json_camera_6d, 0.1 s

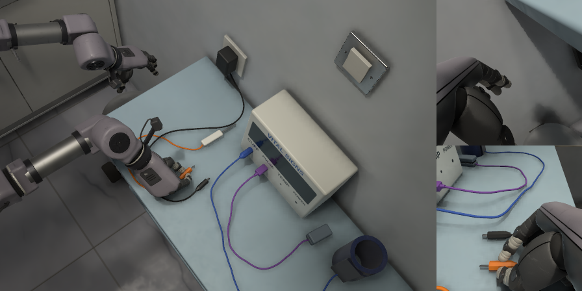R -83 70 1086, 38 1 93, 46 86 -20, 0, tips 15 35 124, 21 55 125, 5 45 63, -12 42 56, -28 40 51. L -234 -190 1296, -9 41 91, -79 53 -31, 96, tips 15 12 123, 26 -105 124, 5 -106 125, -16 -106 122, -40 -102 103. Camera 1855, 9 -41 -91
{"right": {"position": [-0.083, 0.070, 1.086], "rotation": [0.802, -0.505, -0.319, 0.463, 0.863, -0.202], "gripper": 0.000, "thumb": [0.015, 0.035, 0.124], "index": [0.021, 0.055, 0.125], "middle": [0.005, 0.045, 0.063], "ring": [-0.012, 0.042, 0.056], "little": [-0.028, 0.040, 0.051]}, "left": {"position": [-0.234, -0.190, 1.296], "rotation": [0.612, 0.742, -0.273, -0.786, 0.532, -0.314], "gripper": 0.096, "thumb": [0.015, 0.012, 0.123], "index": [0.026, -0.105, 0.124], "middle": [0.005, -0.106, 0.125], "ring": [-0.016, -0.106, 0.122], "little": [-0.040, -0.102, 0.103]}}

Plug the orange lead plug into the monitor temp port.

{"right": {"position": [-0.084, 0.071, 1.084], "rotation": [0.803, -0.505, -0.316, 0.462, 0.863, -0.205], "gripper": 0.000, "thumb": [0.018, 0.059, 0.114], "index": [0.019, 0.033, 0.114], "middle": [0.005, 0.044, 0.063], "ring": [-0.012, 0.042, 0.056], "little": [-0.027, 0.040, 0.051]}, "left": {"position": [-0.235, -0.190, 1.296], "rotation": [0.612, 0.742, -0.273, -0.786, 0.532, -0.315], "gripper": 0.096, "thumb": [0.015, 0.012, 0.123], "index": [0.026, -0.105, 0.124], "middle": [0.005, -0.106, 0.125], "ring": [-0.016, -0.106, 0.122], "little": [-0.040, -0.102, 0.103]}}
